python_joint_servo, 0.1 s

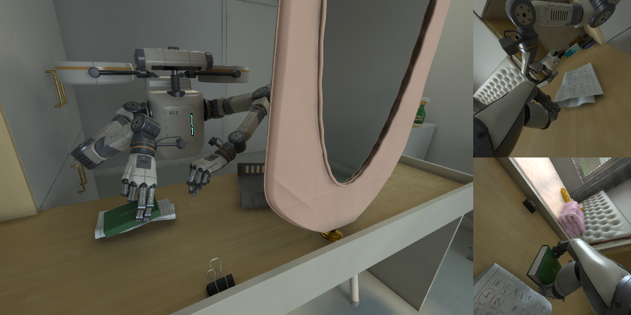R joints 64 39 -48 100 31 -98 33, 544 -222 103, 4 -30 -95, 100 -3 5, 67, tips 15 8 125, 24 89 126, 6 89 125, -10 42 56, -22 42 51. L joints 109 28 -128 97 22 11 78, 470 -62 77, 12 -41 -90, -29 86 -43, 0, tips 14 -43 123, 25 -49 125, 5 -50 125, -10 -41 61, -22 -40 55. Torso joints 423. Camera 1089 -229 438, -83 43 -36, 45 89 2
right.servo_j([1.110, 0.672, -0.835, 1.740, 0.548, -1.702, 0.574])
right.gripper.move(0.067)
right.move_thumb(0.015, 0.008, 0.125)
right.move_index(0.024, 0.089, 0.126)
right.move_middle(0.006, 0.089, 0.125)
right.move_ring(-0.010, 0.042, 0.056)
right.move_little(-0.022, 0.042, 0.051)
left.servo_j([1.904, 0.493, -2.234, 1.696, 0.379, 0.200, 1.362])
left.gripper.move(0.000)
left.move_thumb(0.014, -0.043, 0.123)
left.move_index(0.025, -0.049, 0.125)
left.move_middle(0.005, -0.050, 0.125)
left.move_ring(-0.010, -0.041, 0.061)
left.move_little(-0.022, -0.040, 0.055)
torso.move(0.423)

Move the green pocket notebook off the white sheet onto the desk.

right.servo_j([1.134, 0.605, -0.860, 1.568, 0.502, -1.600, 0.526])
right.gripper.move(0.052)
right.move_thumb(0.016, 0.031, 0.122)
right.move_index(0.023, 0.078, 0.126)
right.move_middle(0.006, 0.078, 0.123)
right.move_ring(-0.010, 0.042, 0.057)
left.servo_j([1.904, 0.493, -2.234, 1.696, 0.379, 0.201, 1.362])
left.move_thumb(0.014, -0.044, 0.122)
left.move_index(0.025, -0.051, 0.125)
left.move_little(-0.021, -0.041, 0.055)
